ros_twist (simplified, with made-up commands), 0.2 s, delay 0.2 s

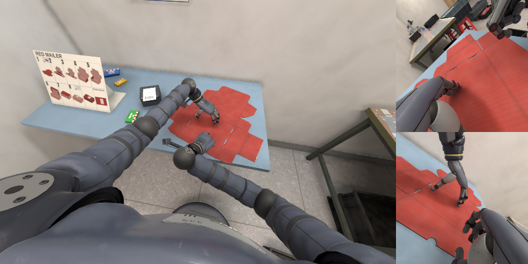R 427 69 848, 25 -8 -97, 92 -31 26, 17, tips 17 24 106, 17 69 108, 6 43 75, -10 40 66, -22 39 60. L 613 89 817, 0 -3 -100, 15 99 -3, 96, tips 15 12 123, 21 -106 124, 4 -106 125, -13 -107 122, -28 -104 102. Base. Camera 120 17 1405, 56 14 -82, 24 -97 0

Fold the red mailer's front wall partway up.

right_twist: {linear: {x: 0.000, y: 0.000, z: 0.000}, angular: {x: 0.00, y: 0.00, z: 0.00}}
right_gripper: {position: 0.017}
right_thumb: {thumb_x: 0.000, thumb_y: 0.000, thumb_z: 0.000}
right_index: {index_x: 0.000, index_y: 0.000, index_z: 0.000}
right_middle: {middle_x: 0.000, middle_y: 0.000, middle_z: 0.000}
right_ring: {ring_x: 0.000, ring_y: 0.000, ring_z: 0.000}
right_little: {little_x: 0.000, little_y: 0.000, little_z: 0.000}
left_twist: {linear: {x: 0.002, y: 0.001, z: -0.021}, angular: {x: 0.00, y: 0.00, z: 0.00}}
left_gripper: {position: 0.096}
left_thumb: {thumb_x: 0.000, thumb_y: 0.000, thumb_z: 0.000}
left_index: {index_x: 0.000, index_y: 0.000, index_z: 0.000}
left_middle: {middle_x: 0.000, middle_y: 0.000, middle_z: 0.000}
left_ring: {ring_x: 0.000, ring_y: 0.000, ring_z: 0.000}
left_little: {little_x: 0.000, little_y: 0.000, little_z: 0.000}
cmd_vel: {linear: {x: 0.000, y: 0.000}, angular: {z: 0.00}}
